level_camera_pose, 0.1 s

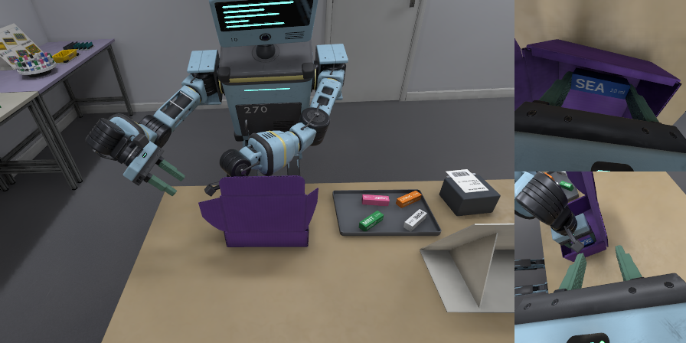R -254 533 680, 73 68 -12, -20 5 -98, 49. L -96 735 743, 0 100 0, 6 0 100, 84. Base. Camera 782, -4 60 80, 100 6 0
R436633420573568488480505402049 L476684436500600500506500600084 B500500500

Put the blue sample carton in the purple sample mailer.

R437633420 L476689435500600500506500600098
